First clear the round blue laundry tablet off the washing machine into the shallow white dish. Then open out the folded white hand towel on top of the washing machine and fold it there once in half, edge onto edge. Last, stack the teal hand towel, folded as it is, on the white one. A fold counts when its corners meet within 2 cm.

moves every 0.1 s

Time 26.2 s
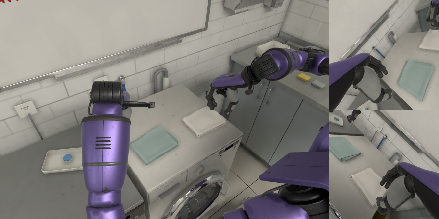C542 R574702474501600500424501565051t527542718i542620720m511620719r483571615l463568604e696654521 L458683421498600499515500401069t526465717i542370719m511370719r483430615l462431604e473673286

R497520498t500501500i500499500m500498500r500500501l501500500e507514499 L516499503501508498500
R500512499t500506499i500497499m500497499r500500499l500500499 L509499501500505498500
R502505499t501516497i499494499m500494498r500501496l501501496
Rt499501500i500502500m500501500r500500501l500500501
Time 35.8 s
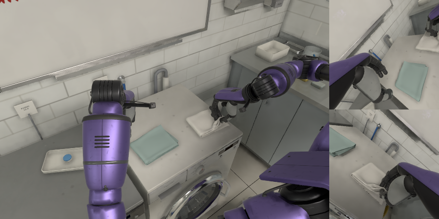C542 R578717469499600502439498579004t529575710i540606716m511605714r483571607l464570597e692663517 L461683422500600500508500400069t526465717i542370719m511370719r483430615l462431604e473674287

R498497504494498496500t500510497i499491498m500494499r500501495l500501496
R498497504493498496500t500508498i499492499r500501495l500501496e505496503
R498497503494498496500t499504500i500494500m500497501r499501495l500501496
R499497502497499498500t499499501i500497500m500499501r499501496l500501496
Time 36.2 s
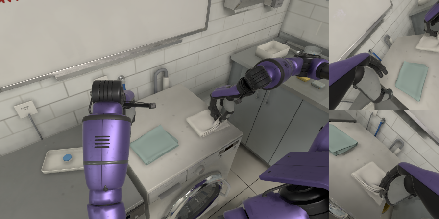C542 R578716471508599492436512576004t529573713i541603718m511602716r483572600l463572591e693661518 L461683422500600500508500400069t526465717i542370719m511370719r483430615l462431604e473674287

Rt498496502i500499500m500500501r499502497l499501497
Rt498495502m500501501l499501498
Rt498494503i500501501m500502502r500503499
Rt499494502i501502501m500503502l501500501
